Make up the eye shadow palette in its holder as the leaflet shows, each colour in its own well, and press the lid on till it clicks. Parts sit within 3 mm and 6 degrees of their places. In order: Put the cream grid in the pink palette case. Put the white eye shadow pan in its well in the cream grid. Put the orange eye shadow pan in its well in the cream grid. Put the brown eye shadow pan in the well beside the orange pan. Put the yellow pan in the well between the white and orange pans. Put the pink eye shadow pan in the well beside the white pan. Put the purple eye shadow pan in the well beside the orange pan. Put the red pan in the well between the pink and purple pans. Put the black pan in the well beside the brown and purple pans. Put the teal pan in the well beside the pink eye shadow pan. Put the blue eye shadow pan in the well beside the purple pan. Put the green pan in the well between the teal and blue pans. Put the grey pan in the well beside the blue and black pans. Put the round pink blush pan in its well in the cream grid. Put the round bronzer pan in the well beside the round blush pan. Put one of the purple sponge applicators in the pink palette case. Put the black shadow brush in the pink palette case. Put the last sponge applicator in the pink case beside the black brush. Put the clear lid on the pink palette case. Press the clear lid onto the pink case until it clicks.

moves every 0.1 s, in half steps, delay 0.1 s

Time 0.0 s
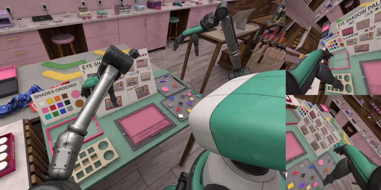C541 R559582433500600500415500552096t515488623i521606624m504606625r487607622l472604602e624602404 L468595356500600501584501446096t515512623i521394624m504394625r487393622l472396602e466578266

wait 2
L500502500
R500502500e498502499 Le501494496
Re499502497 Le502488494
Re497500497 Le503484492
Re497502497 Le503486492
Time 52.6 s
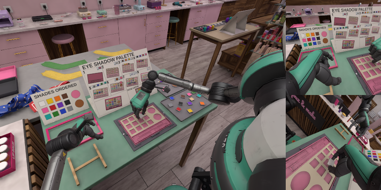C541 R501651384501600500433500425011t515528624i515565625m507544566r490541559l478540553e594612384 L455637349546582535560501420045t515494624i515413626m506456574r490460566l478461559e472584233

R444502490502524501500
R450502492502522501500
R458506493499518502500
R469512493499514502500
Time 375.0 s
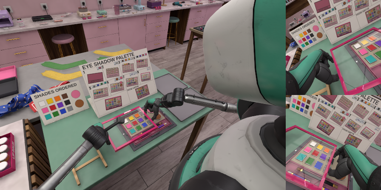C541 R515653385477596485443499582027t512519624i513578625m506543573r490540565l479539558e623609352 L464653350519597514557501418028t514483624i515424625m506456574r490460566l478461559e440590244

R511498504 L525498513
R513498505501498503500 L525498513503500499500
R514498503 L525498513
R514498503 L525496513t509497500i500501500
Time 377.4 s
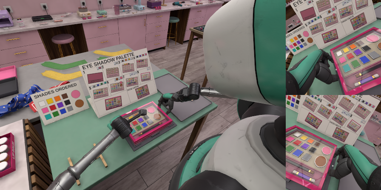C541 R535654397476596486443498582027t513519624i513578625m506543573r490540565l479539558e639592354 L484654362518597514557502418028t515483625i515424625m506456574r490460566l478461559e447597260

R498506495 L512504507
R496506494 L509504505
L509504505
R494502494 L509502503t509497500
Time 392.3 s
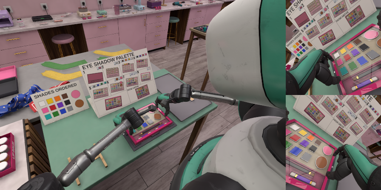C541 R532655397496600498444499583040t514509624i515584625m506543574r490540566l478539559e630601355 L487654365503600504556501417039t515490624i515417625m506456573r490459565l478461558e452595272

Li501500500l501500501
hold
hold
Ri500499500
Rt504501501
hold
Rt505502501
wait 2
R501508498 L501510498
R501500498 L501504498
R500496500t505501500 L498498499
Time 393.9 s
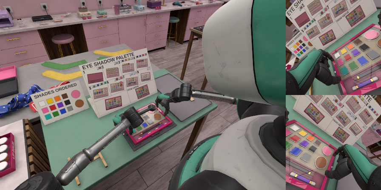C541 R533654397496600498444500583038t519511625i515584625m506543574r490540566l478539559e631600355 L486653365503600503556501417039t515490624i516417625m506456573r490459565l479461559e451595272

Rt498499500 L503504503496500505500
L503502503
Rt499500500
hold
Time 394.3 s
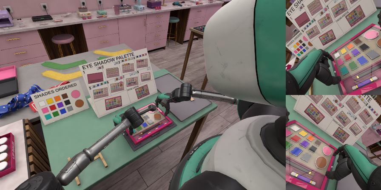C541 R533653397496600497444500583040t516509624i515584625m506543574r490540566l478539559e631600355 L487653365503600503556501417040t515491624i515415625m506456574r490460566l479461559e451595272

R502500501 L499500497
R507498505499500502500 L495498496503500497500
R512496507496500505500 L493498495505500493500
R514496507494498511500 L488498493509500488500
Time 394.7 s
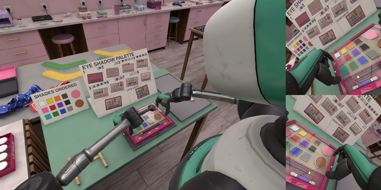C541 R533653397495600497444500583039t515509625i515584625m506543574r490540566l478539559e631600355 L486653365504600504556501417040t515491624i515415625m506456574r490460566l479461559e451595272

R516500510491498514500 L484500490509500486500
R516504510491500514500 L483504488510500484500
R514508509491500512500 L489508490509500486500
R510512508494498511500 L492512493509500488500
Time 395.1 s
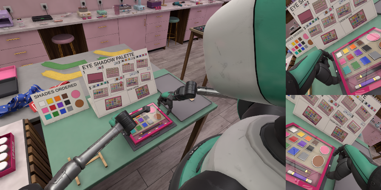C541 R536653399487599491443500582039t515509625i515584625m506543574r490540566l478539559e636594355 L484653363513599510556501417040t515491624i515415625m506456574r490460566l479461559e448595265

R507514505494498511500 L495514496508500490500
R504514501 L498516499505500493500
R502512501499500504500 L498514499501500496500
R498512499 L500512500
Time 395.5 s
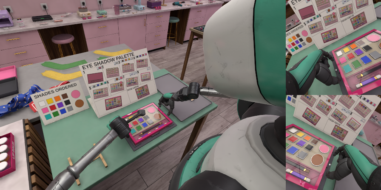C541 R537656400481597487443499582039t515509625i515584625m506543574r490540566l478539559e638593354 L483656362520597514556501417040t515491624i515415625m506456574r490460566l479461559e447597260

R498512499 L500510500
R496508499 L502508501
R496504499 L504504501
hold
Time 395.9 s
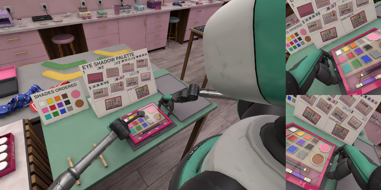C541 R537658399480597487443499582039t515509625i515584625m506543574r490540566l478539559e637594353 L483658363520597514556501417040t515491624i515415625m506456574r490460566l479461559e447597260

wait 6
L500500500
R499500497
L502500501
hold
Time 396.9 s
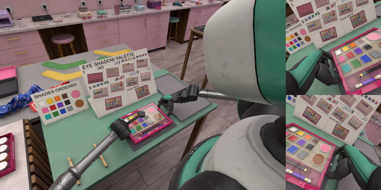C541 R536658399480597487443499582039t515509625i515584625m506543574r490540566l478539559e637595353 L483658363520597514556501417040t515491624i515415625m506456574r490460566l479461559e447597261

L500500500
hold
R498500499
R496500499 L504498501
R495498496 L507498505
R493498495 L509500505
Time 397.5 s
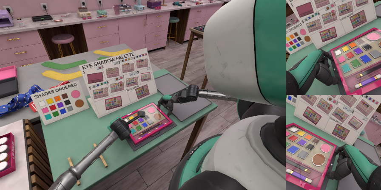C541 R536659399480597487443499582039t515509625i515584625m506543574r490540566l478539559e637595353 L483658363520597514556501417040t515491624i515415625m506456574r490460566l479461559e448598261

R491500495 L509500505
R491500495 L509500505
Ri501500500 Li501500500
Rt504500500
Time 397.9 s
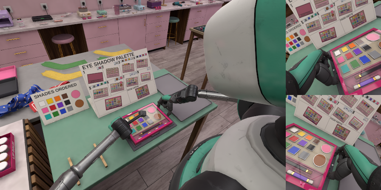C541 R535658398480597487443499582039t513509624i514584625m506543574r490540566l478539559e636596353 L484658363520597514556501417040t513491624i514416625m506456574r490460566l479461559e448598262

L508500503t504500501
Rt505500500i503500501 Lt505499501
Li502500501
Rt506500500 Lt506499500
R493500495 L509500503i503500501
Rt506500500i503500500 Lt504500500i502502500r500500499
Lt503500500m500500499l500500499
Rt507500501 L508500503i501502500m500500498r500499498
Ri503500500 Lt503499500l500500499
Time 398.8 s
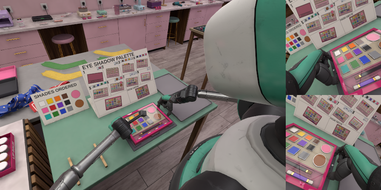C541 R535659399481597488443499582040t513509624i514584625m506543574r490540566l478539559e636596353 L484658364520597514557501418040t512491624i514416625m506456573r490460565l479461558e448598262

Ll500500499
Rt507501500i503500500 Li502501500
Rt508501500 L508500503
R494498494
Ri503500501 L508498503l500500501
R494496494 Li502500500m500500501r500500501
L508496503
R493496495
R493494495 L508494503
hold
Rt507501500
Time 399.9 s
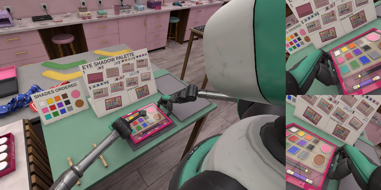C541 R535658399481597488443499582040t515509624i515584626m506543574r490540566l478539559e636596353 L484658364520597514557500418040t511491624i513416625m506456573r490459565l479461559e448598262

L508494503503502499500
hold
R492494493i502500500
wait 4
Rt508501500
Ri502499500
R494496494
hold
hold
hold
L509496503
R493496495
R493498495 L509498503
Ri501499500
R494498494 L509500503
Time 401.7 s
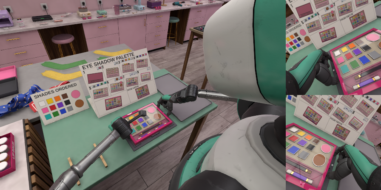C541 R535658399481597488443499582039t515509624i515584625m506543574r490540566l478539559e636596353 L484658364520597514557501418040t511491624i513416625m506456573r490459565l479461559e448598262

hold
L508500503
R495498496t507500500
R493498495
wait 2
R497498497
R499498497 L506498502
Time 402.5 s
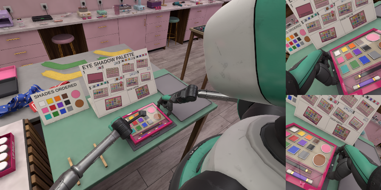C541 R535658399481597488443499582040t515509624i515584625m506543574r490540566l478539559e636596353 L484658364520597515556501417040t511491624i513416625m506456573r490459565l479461559e448598262

R501498498t506501500 L504498499
R500498500t506498500i502502500 L503498499t504500501
R500498500t505494500i502506500 L501498498t503501501i501499501
R502498501t504493500i501507500 L499498497t503504500i501496500m500500501r500501501l500500501
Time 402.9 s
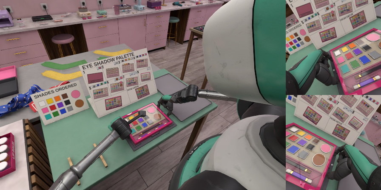C541 R536659399480597487443499582040t517509624i516584625m506543574r490540566l478539559e637595353 L484658363520597515556501417040t512491624i514416625m506456573r490459565l479461559e448598262

R504496501t503493500i500508500 L497498497t502506500i501495500
R508496503t502494500 L494498494t502506500i501495500r500500501
R508496503t501495499i499501500 L492496493t502505500i501496500
R508494503t498498500i498499500 L491494495i500498500
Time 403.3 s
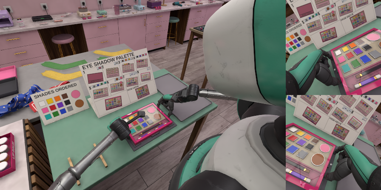C541 R537658399480597487443499582051t519502624i517593625m506543574r490540566l478539559e637594353 L483658362520597515556501417048t515496625i515410625m506456574r490460566l478461559e447597261

R505488504t496501500i499498500 L493488495t500501500
R505484504i499499500 L497482497i500499500
R508476503 L498474495
R510468502t499498500i500503500 L496468494t500503500i500497500
